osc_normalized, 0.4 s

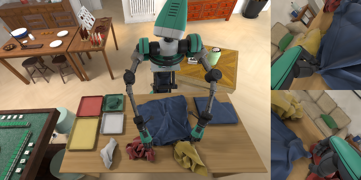R 707 -197 47, 13 6 -99, 89 43 14, 30, tips 15 24 124, 21 69 125, 4 69 125, -13 69 122, -27 71 109. L 661 140 26, 4 -3 -100, -82 57 -5, 0, tips 13 -50 123, 22 -55 127, 3 -59 124, -12 -50 118, -26 -53 107. Base. Camera 1006 -200 1108, -61 -8 -79, -1 100 -9

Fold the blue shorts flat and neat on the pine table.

[0.008, -0.002, 0.013, 0.000, 0.000, 0.000, 0.38, 0.000, 0.000, 0.000, 0.000, 0.000, 0.000, 0.000, 0.000, 0.000, 0.000, 0.000, 0.000, 0.000, 0.000, 0.000, 0.000, 0.000, 0.000, 0.000, 0.000, 0.000, 1.00, 0.000, 0.000, 0.000, 0.000, 0.000, 0.000, 0.000, 0.000, 0.000, 0.000, 0.000, 0.000, 0.000, 0.000, 0.000, 0.000, 0.000, 0.000]
